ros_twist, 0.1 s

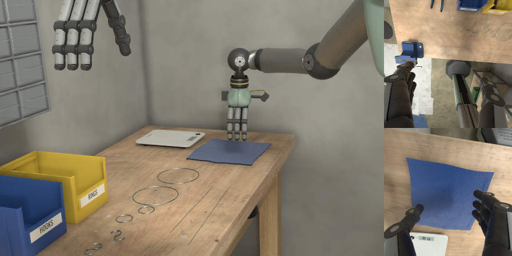R 562 -569 959, 3 1 -100, -20 98 0, 99, tips 0 -59 145, 23 58 147, 0 58 147, -23 58 147. L 518 258 1326, 0 0 -100, 0 -100 0, 126, tips 0 76 145, 23 -74 147, 0 -74 147, -23 -74 147. Camera 80 913 1412, 39 -88 -27, -92 -39 -6

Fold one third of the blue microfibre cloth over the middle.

right_twist: {linear: {x: -0.015, y: -0.001, z: -0.089}, angular: {x: -0.04, y: 0.15, z: 0.02}}
right_gripper: {position: 0.100}
right_thumb: {thumb_x: 0.000, thumb_y: 0.000, thumb_z: 0.000}
right_index: {index_x: 0.000, index_y: 0.000, index_z: 0.000}
right_middle: {middle_x: 0.000, middle_y: 0.000, middle_z: 0.000}
right_ring: {ring_x: 0.000, ring_y: 0.000, ring_z: 0.000}
left_twist: {linear: {x: 0.004, y: -0.001, z: -0.001}, angular: {x: 0.00, y: 0.00, z: 0.00}}
left_gripper: {position: 0.126}
left_thumb: {thumb_x: 0.000, thumb_y: 0.000, thumb_z: 0.000}
left_index: {index_x: 0.000, index_y: 0.000, index_z: 0.000}
left_middle: {middle_x: 0.000, middle_y: 0.000, middle_z: 0.000}
left_ring: {ring_x: 0.000, ring_y: 0.000, ring_z: 0.000}
